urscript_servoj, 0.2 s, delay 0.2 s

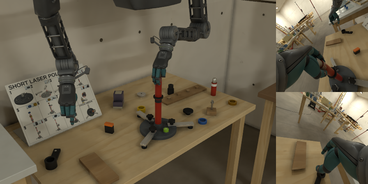R joints -62 107 -37 119 -39 -59 173, 133 -534 213, 0 0 -100, 83 -56 0, 29, tips 15 16 124, 15 77 126, 6 43 74, -10 40 66. L joints -2 19 -72 122 -5 -67 14, 175 -109 268, 0 0 -100, -49 87 0, 24, tips 15 -26 124, 24 -66 125, 7 -65 126, -10 -43 56. Torso joints 554. Base. Camera 1107 -971 805, -71 56 -42, 63 78 -2
servoj([-1.0840, 1.8741, -0.6532, 2.0701, -0.6818, -1.0315, 3.0157]) # right
rq_move(178) # right
set_thumb([0.015, 0.016, 0.124]) # right
set_index([0.015, 0.077, 0.126]) # right
set_middle([0.006, 0.043, 0.074]) # right
set_ring([-0.010, 0.040, 0.066]) # right
servoj([-0.0333, 0.3295, -1.2608, 2.1298, -0.0844, -1.1765, 0.2514]) # left
rq_move(191) # left
set_thumb([0.015, -0.026, 0.124]) # left
set_index([0.024, -0.066, 0.125]) # left
set_middle([0.007, -0.065, 0.126]) # left
set_ring([-0.010, -0.043, 0.056]) # left
set_torso([0.554])
set_base([0.000, 0.000, 0.0000])

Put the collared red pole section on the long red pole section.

servoj([-1.0842, 1.8731, -0.6524, 2.0699, -0.6816, -1.0313, 3.0149]) # right
set_index([0.015, 0.077, 0.125]) # right
set_ring([-0.010, 0.040, 0.065]) # right
servoj([-0.0333, 0.3318, -1.2592, 2.1319, -0.0834, -1.1771, 0.2506]) # left
rq_move(172) # left
set_thumb([0.015, -0.022, 0.124]) # left
set_index([0.024, -0.070, 0.125]) # left
set_middle([0.006, -0.069, 0.126]) # left
